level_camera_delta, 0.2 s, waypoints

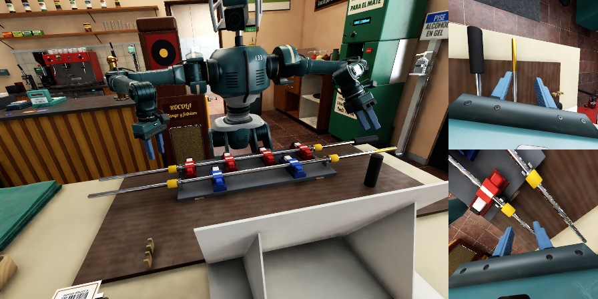R -263 303 652, -1 100 -1, -38 -1 -92, 41. L 521 286 723, 42 83 -36, -6 -37 -93, 48. Base. Camera 438, -3 43 90, 100 7 0

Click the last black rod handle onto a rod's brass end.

R500500500500500500500 L466498454509496473500 B500500500
